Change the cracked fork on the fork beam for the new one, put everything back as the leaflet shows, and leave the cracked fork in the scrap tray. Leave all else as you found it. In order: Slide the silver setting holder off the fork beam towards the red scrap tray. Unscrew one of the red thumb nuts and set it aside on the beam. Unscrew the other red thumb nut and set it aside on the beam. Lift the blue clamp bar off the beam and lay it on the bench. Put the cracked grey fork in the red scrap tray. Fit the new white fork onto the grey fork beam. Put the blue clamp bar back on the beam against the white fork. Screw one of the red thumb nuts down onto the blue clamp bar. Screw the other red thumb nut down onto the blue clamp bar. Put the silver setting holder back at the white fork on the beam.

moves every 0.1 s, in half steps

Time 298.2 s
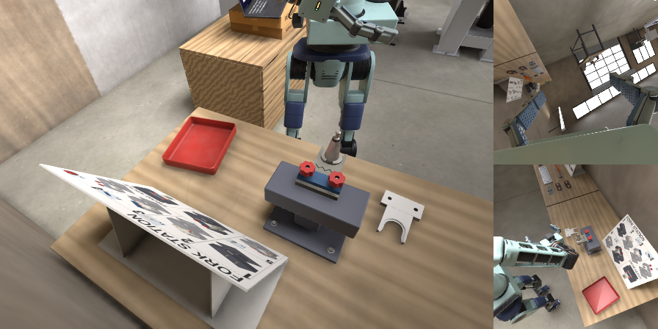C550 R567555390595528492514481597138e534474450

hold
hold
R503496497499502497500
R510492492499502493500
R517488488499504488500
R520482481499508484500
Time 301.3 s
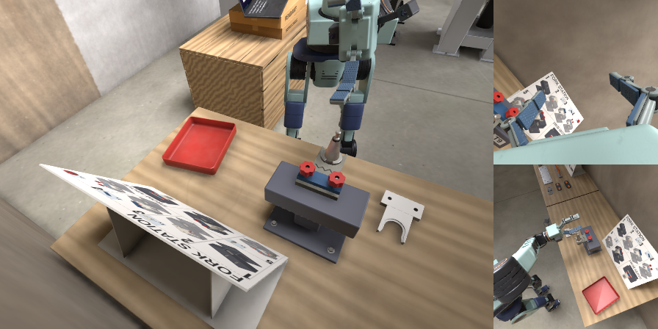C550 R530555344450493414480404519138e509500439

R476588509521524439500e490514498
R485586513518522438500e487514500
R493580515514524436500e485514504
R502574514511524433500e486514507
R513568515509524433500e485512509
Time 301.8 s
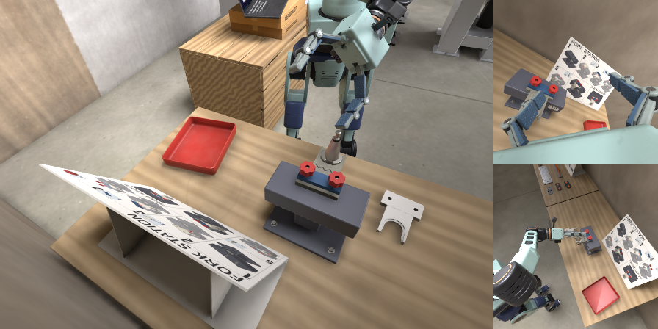C550 R528575347441533426436425517138e506505439

R519560515506524434500e484512510
R526550514504524438500e486512511
R532538512502524444500e486510511
R535530510502522448500e489510510
R534522507502520453500e489508510
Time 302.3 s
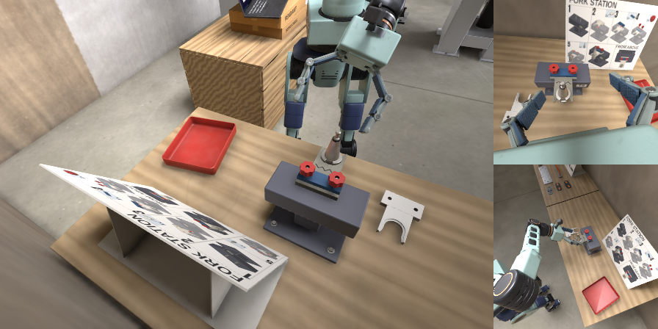C550 R536588351454565440411470534138e502508442

R534514507502518457500e489506510
R531510505501516465500e490506508
R524508505500512471500e494506508
R519504502501510478500e495504506
R513500501500506485500e498502504
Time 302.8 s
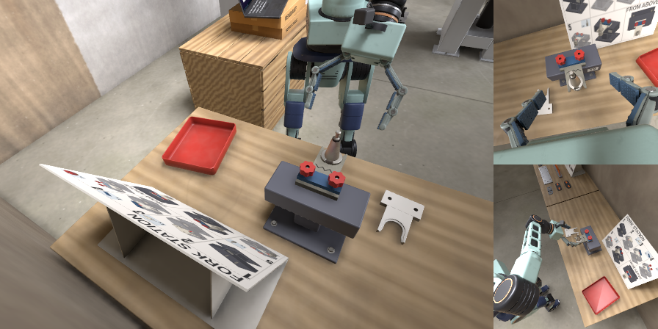C550 R544590352469578446412498548138e500509444

R508500502
R502500501501500498500
hold
hold
hold
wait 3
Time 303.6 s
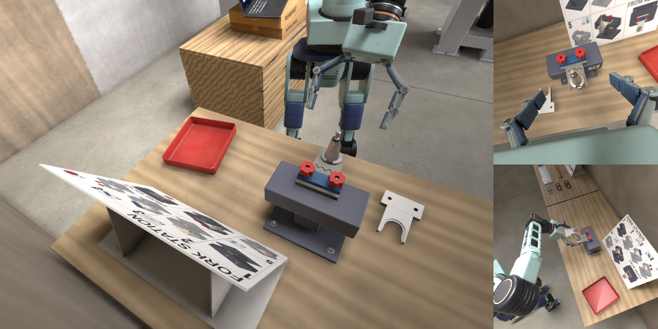C550 R544590352470579446412500548138e500509444

R496510494500500500460
R493522486500500500460
R491528481500500500460
R488530479500500500460
R488530479500500500460e496526485
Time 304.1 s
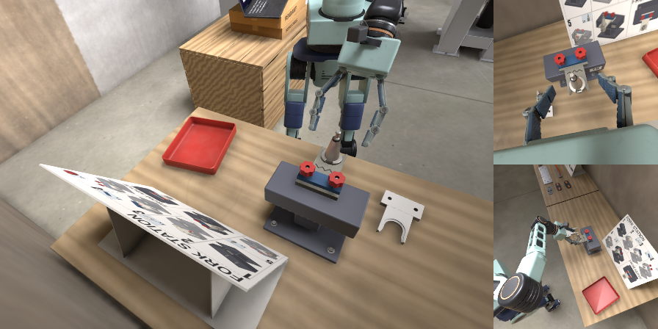C550 R542597348470579447412500548091e500512441

R489532480500500500460e496526485
R491528481498500499471e497524488
R491522485e498520490
R493512490500500500500
hold
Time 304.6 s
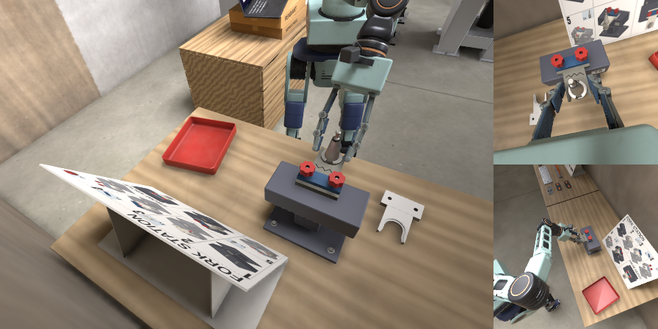C550 R540603344470579446413500549055e499518438

hold
R502500501500500500464
R500500500
hold
hold
